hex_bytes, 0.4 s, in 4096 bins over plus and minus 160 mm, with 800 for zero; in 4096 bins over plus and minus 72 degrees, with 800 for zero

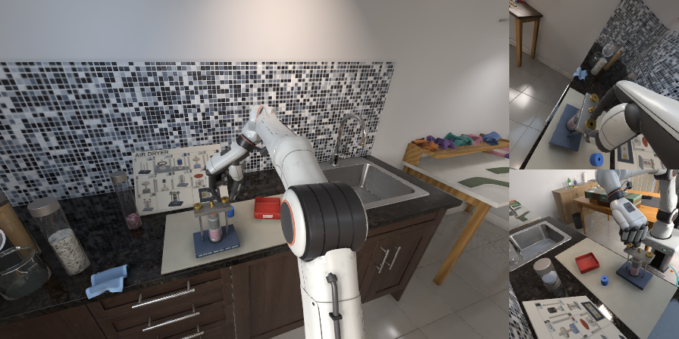R -104 420 603, 0 100 1, -99 0 -16, 11, tips 21 43 176, 22 88 177, 10 63 89, -15 61 79, -31 59 72. Camera 618, 0 46 89, 100 0 0

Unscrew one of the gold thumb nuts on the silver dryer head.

8008007FC7FF8047FEFFF7F77B78137F784781D800800800800800800800800800
